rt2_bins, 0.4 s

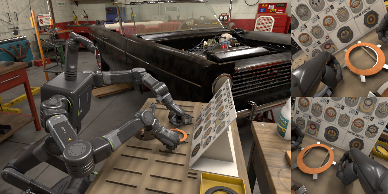R 599 -173 24, 6 34 -94, 98 -19 0, 0, tips 17 42 106, 19 52 107, 7 44 68, -10 41 61, -21 40 55. L 633 3 23, -3 -15 -99, -98 19 0, 0, tips 17 -42 106, 19 -50 107, 7 -43 69, -10 -41 61, -21 -41 55. Base. Camera 589 -1014 642, -11 91 -40, 99 11 -3

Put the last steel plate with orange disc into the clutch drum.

0 133 129 123 128 128 128 255 128 128 128 128 128 128 128 128 128 128 128 128 128 128 128 132 125 124 128 128 128 255 128 128 128 128 128 128 128 128 128 128 128 128 128 128 128 128 128 128
